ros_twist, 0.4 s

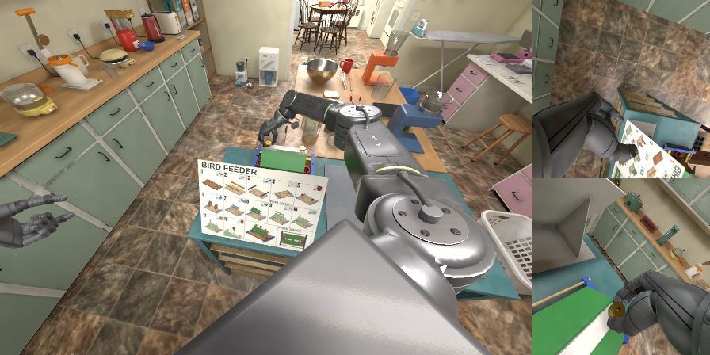R 597 -391 170, 0 0 -100, 49 87 0, 20, tips 13 20 105, 20 53 106, 6 54 106, -8 33 55, -18 33 50. L 505 202 355, 22 -89 -40, 2 -41 91, 25, tips 13 -13 105, 13 -66 106, 6 -37 62, -8 -34 56, -18 -33 50. Base. Head -35 52. Camera 116 -43 688, 50 -35 -79, -57 -82 0

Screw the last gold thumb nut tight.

right_twist: {linear: {x: 0.002, y: 0.000, z: 0.001}, angular: {x: 0.00, y: 0.00, z: -0.36}}
right_gripper: {position: 0.003}
right_thumb: {thumb_x: 0.002, thumb_y: 0.024, thumb_z: -0.008}
right_index: {index_x: -0.002, index_y: -0.012, index_z: -0.003}
right_middle: {middle_x: -0.002, middle_y: -0.010, middle_z: -0.005}
right_ring: {ring_x: 0.000, ring_y: 0.000, ring_z: -0.005}
right_little: {little_x: 0.001, little_y: 0.000, little_z: -0.006}
left_twist: {linear: {x: 0.000, y: 0.000, z: 0.000}, angular: {x: 0.00, y: 0.00, z: 0.00}}
left_gripper: {position: 0.025}
left_thumb: {thumb_x: 0.000, thumb_y: 0.000, thumb_z: 0.000}
left_index: {index_x: 0.000, index_y: 0.000, index_z: 0.000}
left_middle: {middle_x: 0.000, middle_y: 0.000, middle_z: 0.000}
left_ring: {ring_x: 0.000, ring_y: 0.000, ring_z: 0.000}
left_little: {little_x: 0.000, little_y: 0.000, little_z: 0.000}
cmd_vel: {linear: {x: 0.000, y: 0.000}, angular: {z: 0.000}}
head: {pan: 0.00, tilt: 0.00}
